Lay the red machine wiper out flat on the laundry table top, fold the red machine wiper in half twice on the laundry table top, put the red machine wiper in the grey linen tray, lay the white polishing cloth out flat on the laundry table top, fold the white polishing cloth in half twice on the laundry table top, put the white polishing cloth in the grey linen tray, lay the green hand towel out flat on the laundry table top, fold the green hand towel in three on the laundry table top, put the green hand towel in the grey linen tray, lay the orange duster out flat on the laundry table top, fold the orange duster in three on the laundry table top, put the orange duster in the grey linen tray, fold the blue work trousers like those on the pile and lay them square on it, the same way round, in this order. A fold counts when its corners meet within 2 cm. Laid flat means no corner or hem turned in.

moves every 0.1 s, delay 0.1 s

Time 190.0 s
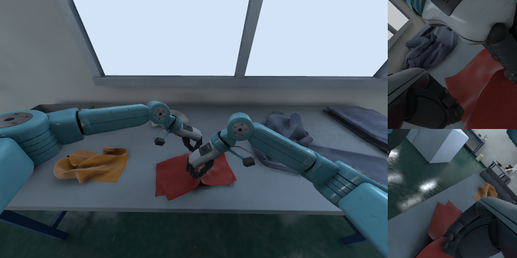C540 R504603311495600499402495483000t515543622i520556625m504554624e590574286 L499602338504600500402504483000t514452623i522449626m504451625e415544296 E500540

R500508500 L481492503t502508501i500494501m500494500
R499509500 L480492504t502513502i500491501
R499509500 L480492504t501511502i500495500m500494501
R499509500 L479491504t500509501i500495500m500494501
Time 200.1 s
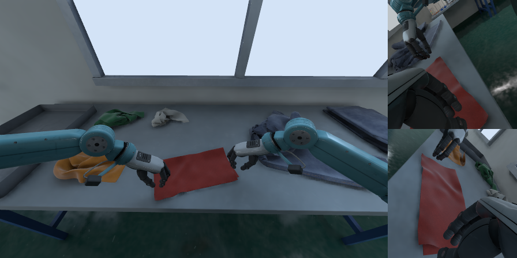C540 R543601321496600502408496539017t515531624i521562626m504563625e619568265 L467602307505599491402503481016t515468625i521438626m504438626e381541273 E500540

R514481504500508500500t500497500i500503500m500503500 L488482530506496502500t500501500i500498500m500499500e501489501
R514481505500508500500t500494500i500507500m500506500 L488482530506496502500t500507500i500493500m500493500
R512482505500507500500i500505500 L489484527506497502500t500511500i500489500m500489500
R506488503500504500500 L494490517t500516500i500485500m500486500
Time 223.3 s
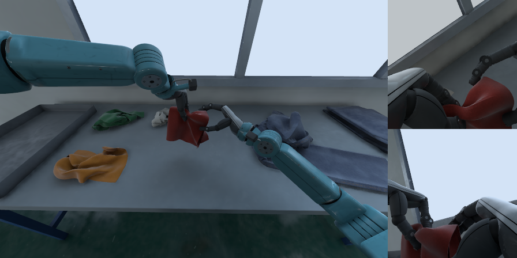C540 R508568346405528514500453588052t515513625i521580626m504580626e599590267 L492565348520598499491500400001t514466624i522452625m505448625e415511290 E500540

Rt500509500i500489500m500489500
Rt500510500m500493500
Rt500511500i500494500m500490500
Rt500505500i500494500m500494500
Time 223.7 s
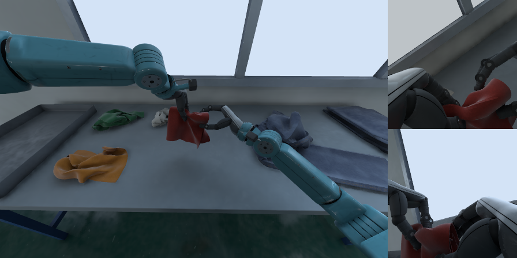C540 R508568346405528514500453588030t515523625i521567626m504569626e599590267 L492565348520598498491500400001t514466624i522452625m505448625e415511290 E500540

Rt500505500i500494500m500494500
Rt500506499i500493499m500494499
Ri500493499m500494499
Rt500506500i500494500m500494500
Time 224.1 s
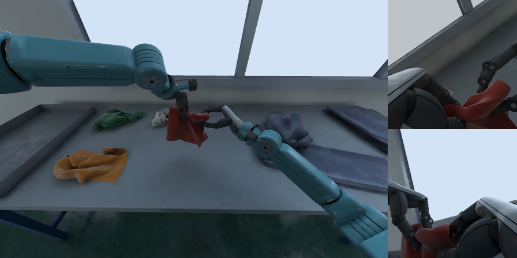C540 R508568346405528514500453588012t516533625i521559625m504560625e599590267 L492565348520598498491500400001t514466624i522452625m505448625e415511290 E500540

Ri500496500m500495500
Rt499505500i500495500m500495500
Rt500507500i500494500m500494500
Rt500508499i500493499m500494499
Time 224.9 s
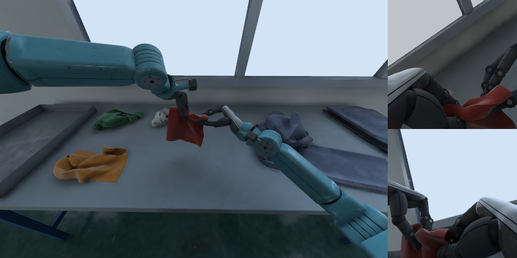C540 R508568346405528514500453588003t515534626i522552626m504552627e599590267 L492565348520598499491500400001t514466624i522452625m505448625e415511290 E500540

Rt503536484i497478489m501488493
hold
hold
hold
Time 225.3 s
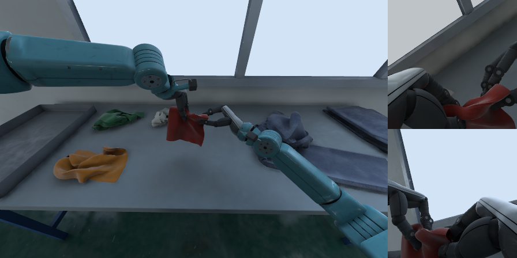C540 R508568346405528514500453588001t515537626i521553626m504553626e599590267 L492565348520598499491500400001t514466624i522452625m505448625e415511290 E500540

hold
hold
R500499501495500498500
R500497502489500495500
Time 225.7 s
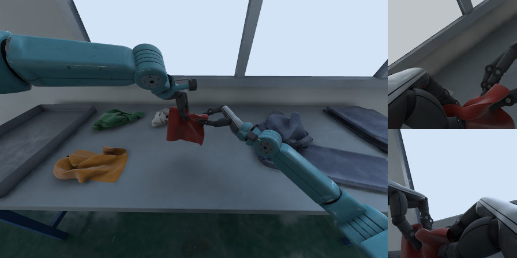C540 R508568346405528514499454589001t515537626i521553626m504553626e599590267 L492565348520598499491500400001t514466624i522452625m505448625e415511290 E500540

R500496502487500494500
R500497502487500494500
R500497502486500494500
R500496502486501494500i498478490
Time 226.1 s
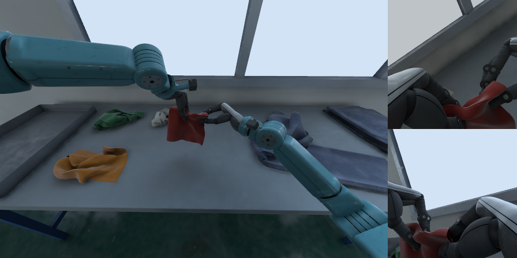C540 R508567347408538508496472596001t515537626i521553626m504553626e597587272 L492565348520598499491500400001t514466624i522452625m505448625e415511290 E500540

R500496503487500494500
R500497502488500494500
R500499501492500496500
hold
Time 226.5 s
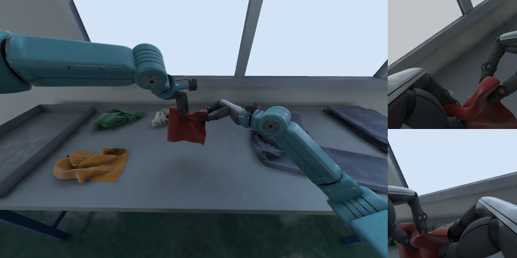C540 R508566347411545501495488599001t515536626i522552626m504553626e597583276 L492565348520598499491500400001t514466624i522452625m505448625e415511290 E500540

R500500500
hold
hold
hold
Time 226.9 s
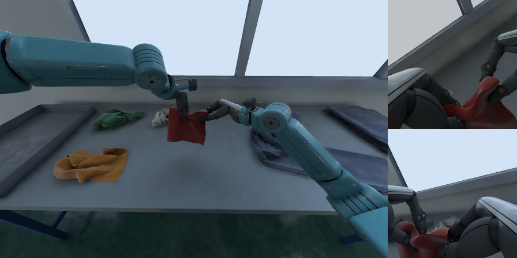C540 R508566347411547500495491599001t515536626i522552626m504553626e597582277 L492565348521598498491500400001t514466624i522452625m505448625e415511290 E500540

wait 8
R501508510501500499500 L500508509501500500500e504501502
R503516521 L501516519503499500500
R503520526502500499500 L501520524504498500500
R503520526503500498500 L501520523504498500500
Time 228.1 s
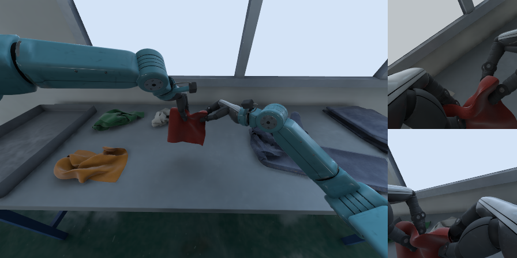C540 R509570352412547500495490599001t515536626i522552626m504553626e595582278 L492568352521598500492502400001t514466624i522452625m505448625e416512291 E500540

R503520524503500498500 L500520522504498499500
R503520521502501498500 L500520520505499499500
R502521510502501497500 L500520510505499500500
R501520498501501496500 L500520498504500500500
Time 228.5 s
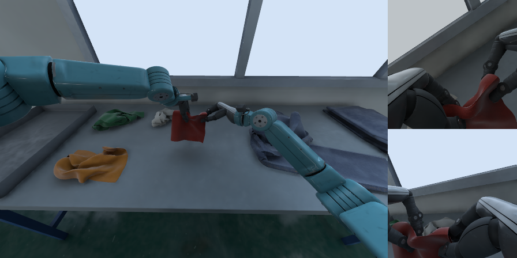C540 R510579362413550502495487599001t515536626i522552626m504553626e591583279 L492578362521597507494509401001t514466624i522452625m505448625e420520295 E500540

R500520491500501495500 L499520490504500500500
R500520489500501495500 L498520489504500499500e494507500
R499518487501501496500 L498519487504500499500
R499514484502501496500 L499516483504500500500
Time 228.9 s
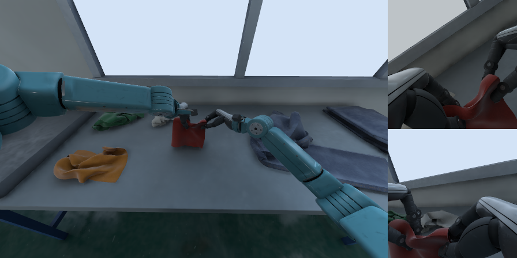C540 R510587360416555503495486599001t515536626i522552626m504553626e592585277 L492586359521597512494514401001t514466624i522452625m505448625e418522295 E500540

R500513482503501496500 L500515481504500500500
R500513482503500497500 L500514482505500500500
R500513482502500497500 L500514481505500500500
R500512482502500497500 L500513481504500500500e496509501
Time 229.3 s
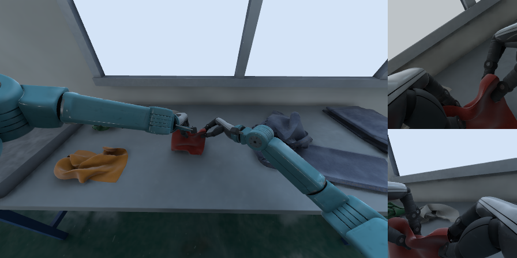C540 R510593353419559506495483598001t515536626i522552626m504553626e595590271 L492592352522596519494520402001t514466624i522452625m505448625e415527296 E500540

R500513481502501496500e507508487 L500514482504500500500e497509501
R500514482502501496500 L499514483505500500500e498511501
R500511482503500497500 L499512482505500499500e498511500
R500512482503500497500 L499512481504500499500
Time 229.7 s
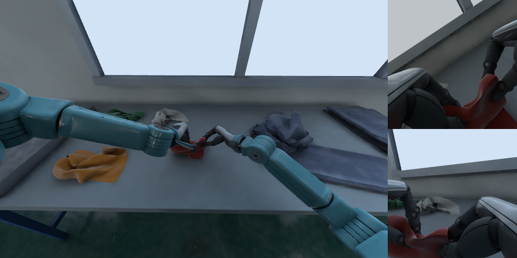C540 R510598345423563509495480598001t515536626i522552626m504553626e597593265 L492597345522594525495527404001t514466624i522452625m505448625e414531295 E500540

R500510483503501497500 L499510482504500500500
R500510482502501497500 L499511482505500500500
R500509481502500497500 L500510482505500500500
R500510481502500497500 L501510481505500500500
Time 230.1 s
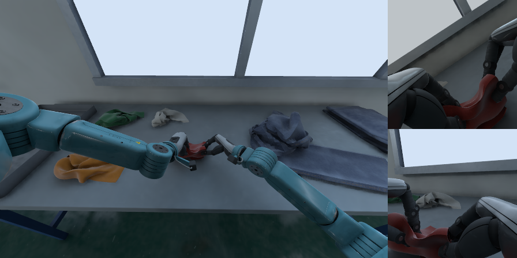C540 R510604336426566513495476597001t515536626i522552626m504553626e598598257 L492603336523592533495535406001t514466624i522451625m505448625e413538296 E500540

R500510482502501497500 L501511481504500500500e505512502
R500510483502501497500 L501510482504500500500e505511502
R500507485502500498500 L500507485503500500500e504509501
R500504487502500498500 L499505486502500500500e502507501
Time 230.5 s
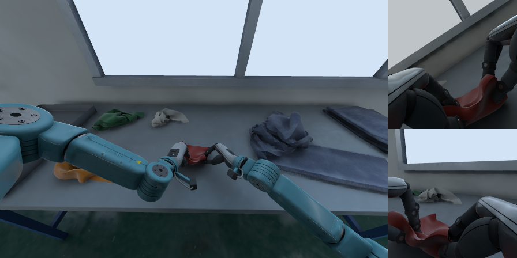C540 R510608329428568516495473596001t515536626i522552626m504553626e599601250 L492607329522590538495540409001t514466624i522451625m505448625e415543297 E500540

R499503488502501497500 L499503488502500500500e502506501
R499503488502501497500 L499503488502500500500e502506500
R500502488 L500503488e502506500
R500502488501500498500 L500503488501500500500e503506501
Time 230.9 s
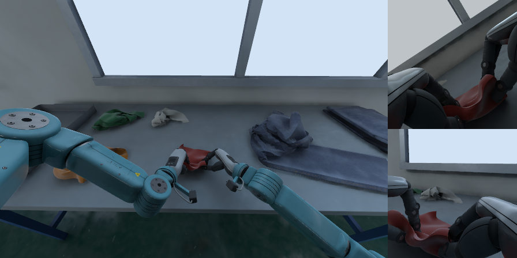C540 R510608324431570519495470595001t515536626i522552626m504553626e599602246 L492608324523588541495543410001t514466624i522451625m505448625e416545297 E500540

R500503493 L500502493e502504501
R500502498 Le500501500
hold
hold
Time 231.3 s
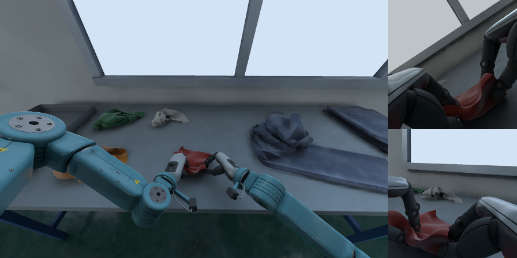C540 R510608321432570520495469595001t515536626i522552626m504553626e599603244 L492609321523588542495544410001t514466624i522451625m505448625e417546297 E500540

hold
R500501498497500498500t503532486i497481491m501489494 L499500498496503500500t504472489i497518491m500508496
R500501495495499497500t502522492i498489495m500493496 L499499495493505500500t502481494i498507496m500503498
R501501494493498496500t500504498i499505500m499503499 L499499494491506500500t501497499i499493500m499493500
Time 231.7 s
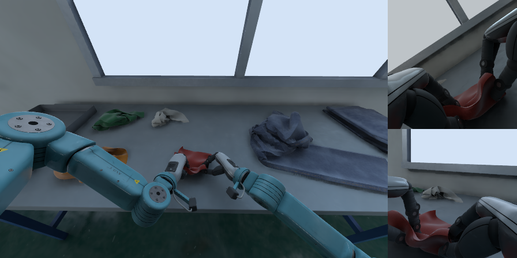C540 R510609321433572518495471596002t515536626i522552626m505553626e599602245 L492609321523590538493540409001t514465624i521451625m505448625e414545296 E500540

R501501494493498496500i499502499m499500499 L500499494490506500500t501498500i500493500m499496500
R501500494493498496500t500498499i499506499m500505499 L499500494490506500500t501504500i500489499m499491500e489485496
R500499493493498496500t501501499i500502499m500501499 L499500494490506500500t500503501i500493500m500495501
R500499493493498497500t501496499i500508499m500507499 L500500494490506500500t500507500i500492500m500492500
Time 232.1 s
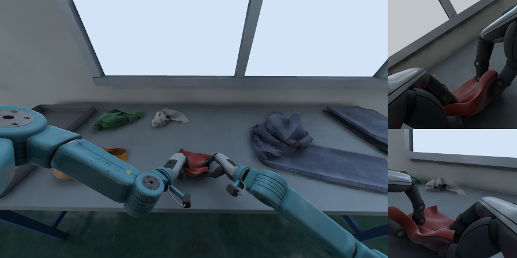C540 R511609318436577509491481598008t515535625i521557625m504558625e600600249 L492609318526594523485528405010t515466624i521440625m504440625e410539295 E500540

R500499493494498497500t500498499i500503500m500504499 L500499494490506500500t500503500i500498500m500498500
R500499494494498497500t500492500i500507501m501508500 L499499494490506500500t500507500i500494500m500494500
R501499494494498496500t500496500i500502500m500503500 L500500494491507500500t500503500i500499500m500498500
R504499493495497496500t500492500i500507500m500506501 L499500494493508499500t500507500i500494500m500493500
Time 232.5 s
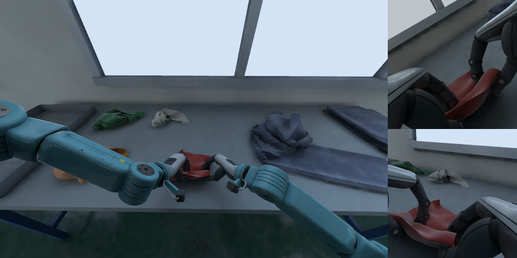C540 R511609315439579501488489599016t515532624i521563625m504564624e600599252 L492609315527596509478515404020t515471624i521435625m504435625e407536293 E500540

R508499492497496497500t500497500i500502500m500501500 L498499493495508498500t500502500i500498500m500498500e489492494
R510499492498495497500t500493500i500507500m500506500 L497499493496508497500t500507500i500493500m500494500e489493493
R510498493498495497500t500489500i500511500m500510500 L497498493497508498500t500511500i500490500m500490500
R510492496499494496500t500485500i500515500m500515500 L495493496498507499500t500515500i500485500m500485500
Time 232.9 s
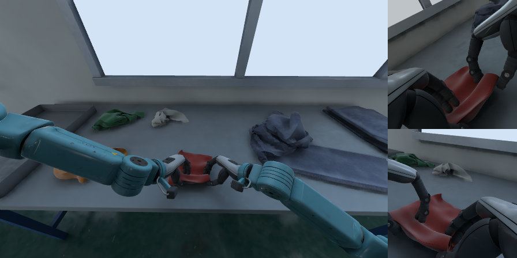C540 R514609311444583493481495598031t515524624i521570625m504570625e605595253 L491609311530595497465508407034t515478624i521428625m504428625e402532290 E500540

R510486500500494494500t500483500i500517500m500517500 L493487499498506501500t500517500i500483500m500483500
R510483502500494493500t500486500i500513500m500513500 L492484502499505502500
R510483502500494492500m500508500 L492484502499505502500i500494500
R511483502500494492500 L492484502499505502500
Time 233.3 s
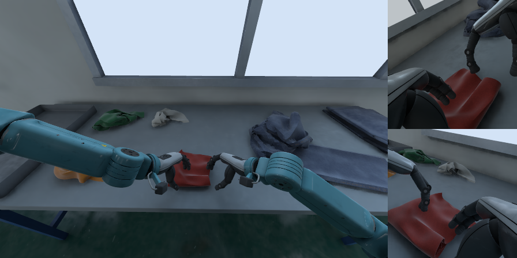C540 R519603311452587488473498596069t515505624i521589625m504589625e608589259 L488603311528596493457506410070t515495625i521410625m504410625e399524287 E500540

R511484502501493493500t500503500i500497500m500497500 L491484503499505503500t500497500i500503500m500503500e491485490
R513486504502490493500t500507500i500497500m500498500e503491507 L485487505500506504500t500495500i500502500m500501500e485492487
R514488507504487492500t500503500i500498500m500498500e508482511 L477489507501508504500t501489500i500506500m500503500e481494483
R514490508505485491500t500504500i500495500m500495500 L472490508502510504500t500497500i500504500m500504500e480493480
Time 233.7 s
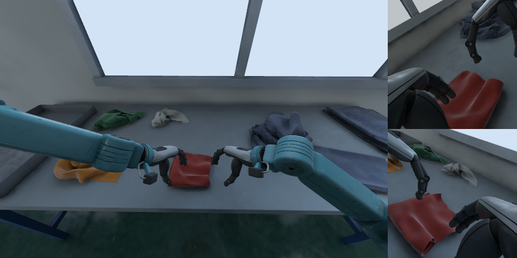C540 R524597312464592485461499592065t515508624i521588625m504588625e610582264 L483598312523597490450503414066t515493625i521412625m504411625e393520281 E500540

R515491509506485491500t500505500 L471491508502511505500t500496500i500505500m500505500e481494480
R516491508505485491500i500495500m500495500 L471490509502510505500t500497500i500505500m500505500e482498481
R517490508505486491500t500504500i500495500m500495500 L471491508502510505500i500505500m500505500e482504482
R516490508506486492500t500504500i500495500m500495500 L472490507502510505500t500497500i500505500m500505500e481509482
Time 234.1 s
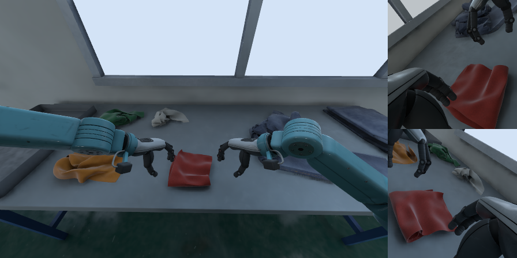C540 R530593315477596486444499582057t515512624i521583625m504583625e612576267 L472593315517598490439502421056t515488625i521417625m504416625e387518275 E500540

R515493507505486492500t500504500i500495500m500495500 L473492505501510505500t500497500i500505500m500505500e482514484
R510496505503491495500t500504500i500495500m500495500 L483495504501507503500t500496500i500504500m500505500
Rt500500501i500499500m500499500 Lt500499500i500501500m500501500
Rt500506499i500495499m500498499 L499500500t500493499i500505499m500502499
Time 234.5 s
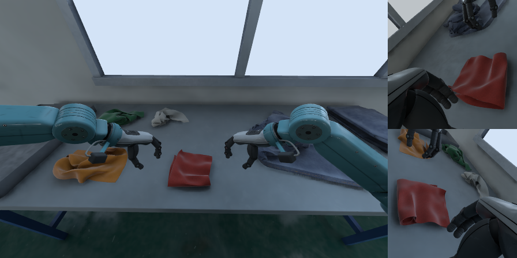C540 R537590318490599490429500571046t515516624i521577625m504577625e614571268 L461590317510599490429500429046t515484625i521423625m504423625e380522268 E500540

Rt500501500i500499500m500499500 Lt500499500i500501500m500502500
Rt500504499i500497500 Lt500497500i500503500
Rt500499500i500501500 Lt500501500i500499500
R500500502500501500500i500501500 L503501502499499501500
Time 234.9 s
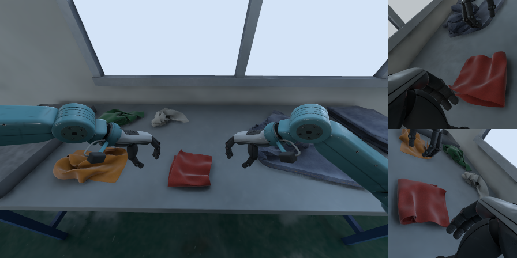C540 R537590318490599490429500571040t515520624i521574625m504575625e614572268 L461590318510599490429500429040t515480624i521426625m504425625e380522268 E500540

R498501510500506500500 L513505514498494503500i500499500
R496502519499512500500 L524509527496488506500
R495502524499514501500 L531512533496485508500t500496500i500502500m500501500
R495502525500515501500 L532512534496484509500t500498500i500501500m500502500
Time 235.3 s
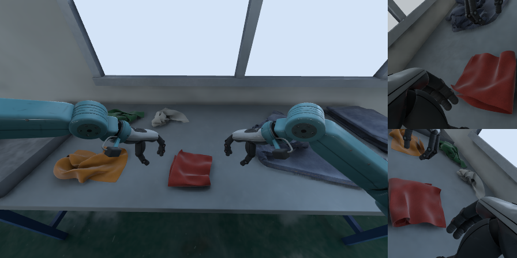C540 R536591323489599490438500578042t515518624i521575625m504575625e610573272 L467593325505599487438493422041t515481624i521425625m504425625e393519280 E500540

R494502524500515501500 L531512534496484509500t500497500i500502500
R494503523500515501500 L531512534496484509500t500493499i500505499m500503499e558499531
R495504523500515501500 L531512535496484508500t499500500i501500500m500501500e559503526
R496503522500514501500 L529511533496485508500t500496500i500502500m500502500
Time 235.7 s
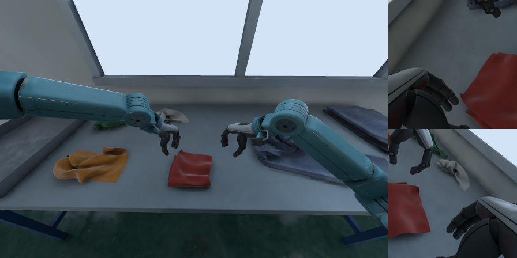C540 R534591332486599492454500589042t515518624i521575625m504575625e606574276 L478597337497598481456481412034t516477624i521428625m504428625e410518291 E500540

R497501514500509500500 L519511520498491505500t500503501i500499501m500500501
L507512506
L500511500
L499511498
